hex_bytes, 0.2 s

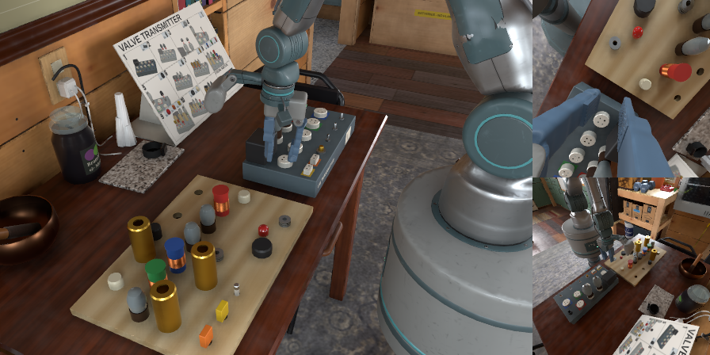R 14 567 856, -6 100 2, -99 -6 13, 33. Camera 696, 0 59 80, 100 0 0

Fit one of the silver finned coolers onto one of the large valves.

A7475A9317D4800831A0E
